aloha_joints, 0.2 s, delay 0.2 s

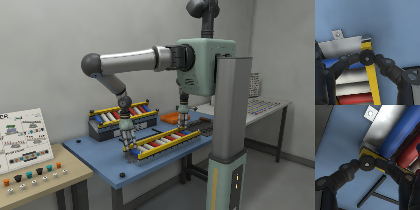R joints 78 41 -112 127 -70 -25 50, 331 -172 86, 0 0 -100, -56 83 0, 20, tips 0 -21 144, 23 82 144, 0 17 146, -23 88 140. L joints 85 69 -120 127 -62 -22 -52, 333 328 88, 0 0 -100, 97 -25 0, 20, tips 0 19 145, 23 -84 143, 0 -18 146, -23 -79 145. Torso joints 892. Base. Camera -609 982 579, 70 -67 -23, -69 -72 0
[1.485, 1.211, -2.094, 2.212, -1.084, -0.376, -0.907, 0.16, 0.000, 0.019, 0.145, 0.023, -0.084, 0.143, 0.000, -0.018, 0.146, -0.023, -0.079, 0.145, 1.369, 0.713, -1.962, 2.222, -1.230, -0.432, 0.870, 0.16, 0.000, -0.021, 0.144, 0.023, 0.082, 0.144, 0.000, 0.017, 0.146, -0.023, 0.088, 0.140, 0.892, 0.000, 0.000, 0.000]

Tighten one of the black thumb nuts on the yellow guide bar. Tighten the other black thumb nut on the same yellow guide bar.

[1.524, 1.208, -2.143, 2.218, -1.064, -0.372, -1.871, 0.04, 0.000, 0.007, 0.140, 0.023, -0.088, 0.141, 0.000, -0.001, 0.139, -0.023, -0.080, 0.145, 1.339, 0.720, -1.927, 2.221, -1.259, -0.449, 1.835, 0.04, 0.000, -0.010, 0.141, 0.023, 0.078, 0.145, 0.000, -0.001, 0.139, -0.023, 0.089, 0.140, 0.892, 0.000, 0.000, 0.000]
